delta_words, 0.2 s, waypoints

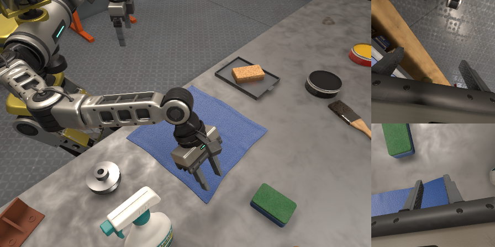R 58 546 286, 37 87 -32, -66 0 -75, 40. L -218 474 819, 0 100 0, 0 0 100, 110. Camera 633, 0 77 64, 100 1 0

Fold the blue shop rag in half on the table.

R left 2 near 4 tipaway 0 close 3 L down 1
